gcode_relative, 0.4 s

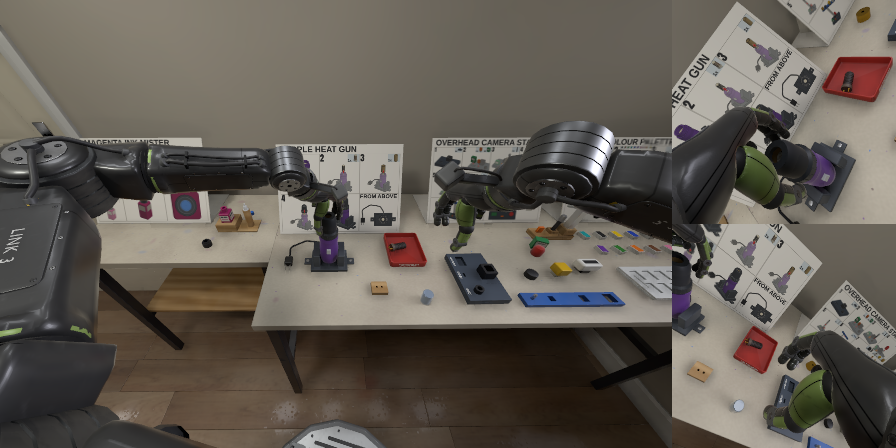R 471 -121 247, 0 0 -100, 98 21 0, 56, tips 15 11 124, 24 82 125, 7 82 125, -10 41 66, -21 39 59. L 539 145 164, 0 0 -100, -95 31 0, 62, tips 15 -8 124, 24 -85 125, 6 -85 125, -10 -41 65, -22 -40 58. Base. Camera 105 20 549, 74 18 -65, 23 -97 0

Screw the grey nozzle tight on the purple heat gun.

T1 G91 G1 X0.0 Y0.0 Z0.0 A0.0 B0.0 C0.0 S55.5
T2 G91 G1 X0.9 Y-0.6 Z0.1 A-0.3 B0.1 C41.1 S61.3
T2 M100 (ring) 0.0 1.1 0.0
T2 M100 (little) 0.9 1.6 2.3
